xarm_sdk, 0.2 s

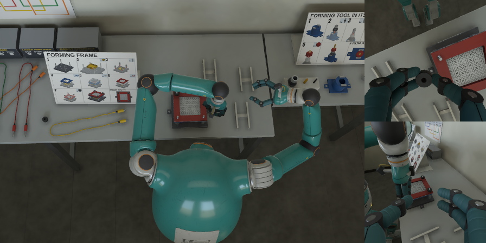R 398 -216 322, 23 86 -45, 97 -24 4, 40, tips 0 -29 146, 12 28 146, -12 28 146. L 360 -57 167, 0 0 -100, 34 94 0, 17, tips 0 17 145, 12 -16 146, -12 -17 146. Base. Camera -265 121 1784, 33 -2 -94, 5 -100 4
right.set_servo_cartesian([398.2, -216.2, 322.0, 174.7, -63.0, 81.1])
right.set_gripper_position(272)
right.move_thumb(0.0, -29.4, 145.8)
right.move_index(11.5, 28.3, 146.2)
right.move_middle(-11.5, 27.9, 146.3)
left.set_servo_cartesian([360.3, -57.4, 166.9, -179.9, 0.3, 160.0])
left.set_gripper_position(112)
left.move_thumb(0.0, 17.3, 144.9)
left.move_index(11.5, -16.1, 145.8)
left.move_middle(-11.5, -16.7, 145.8)
base.move(0.0, 0.0, 0.0)

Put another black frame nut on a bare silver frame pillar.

right.set_servo_cartesian([399.4, -216.6, 321.5, 174.7, -63.0, 81.0])
right.move_thumb(0.0, -29.2, 145.8)
right.move_index(11.5, 27.7, 146.2)
right.move_middle(-11.5, 28.1, 146.3)
left.set_servo_cartesian([361.3, -57.7, 166.5, -180.0, 0.2, 160.0])
left.set_gripper_position(10)
left.move_thumb(0.0, -1.1, 136.6)
left.move_index(11.5, -0.7, 139.3)
left.move_middle(-11.5, -1.2, 139.1)
base.move(-13.3, 6.5, 3.9)
